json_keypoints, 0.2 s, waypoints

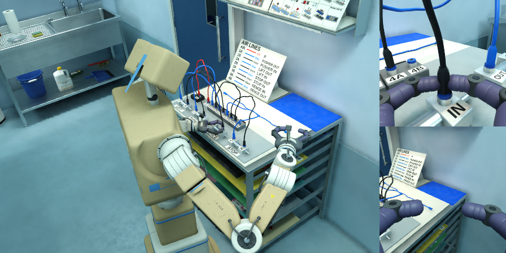R 481 -199 377, 64 76 -9, 77 -64 0, 40, tips 0 -29 131, 0 28 131. L 416 316 68, 89 -44 -5, -44 -90 0, 4, tips 0 12 129, 0 -9 129. Base. Camera -138 -1068 1157, 20 79 -58, 94 -32 -10
{"right": {"points": [404.2, -290.7, 388.5, 457.7, -179.7, 377.4, 504.0, -218.4, 377.6], "thumb": [0.0, -28.8, 130.7], "index": [0.0, 28.2, 130.9]}, "left": {"points": [308.6, 369.3, 74.3, 410.6, 305.1, 67.8, 421.4, 327.0, 67.8], "thumb": [0.0, 12.1, 129.2], "index": [0.0, -8.9, 129.2]}, "base": [0.0, 0.0, 0.000]}

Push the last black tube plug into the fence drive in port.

{"right": {"points": [404.4, -290.8, 388.5, 457.8, -179.8, 377.4, 504.1, -218.4, 377.7], "index": [0.0, 28.2, 130.8]}, "left": {"points": [308.9, 369.1, 74.4, 411.7, 306.8, 68.0, 420.6, 324.7, 68.0], "thumb": [0.0, -0.3, 121.4], "index": [0.0, 10.4, 115.8]}, "base": [0.2, -0.1, 0.000]}
